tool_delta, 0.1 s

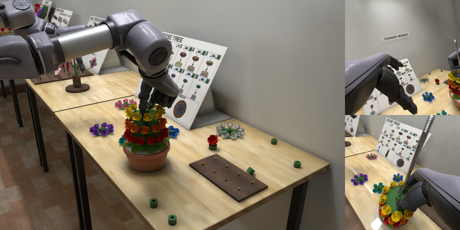R -66 307 759, -35 93 13, 56 10 82, 3, tips 15 33 125, 21 58 126, 5 45 63, -12 43 55, -28 40 51. L -233 211 969, 64 75 -16, -74 56 -36, 96, tips 15 12 123, 26 -105 124, 5 -106 125, -16 -106 122, -40 -102 103. Base. Camera 468, 0 39 92, 100 0 0

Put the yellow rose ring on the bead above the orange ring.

R500499500500500500497t502507498i500493497m500500500r500500500l500500500 L500500500t500500500i500500500m500500500 B500500500
